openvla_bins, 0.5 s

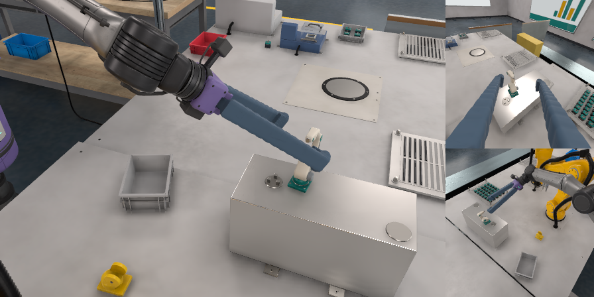R 163 -20 836, 69 29 66, 43 57 -70, 129. Camera 912, 0 -78 -63

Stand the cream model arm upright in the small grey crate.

153 122 174 127 117 117 148
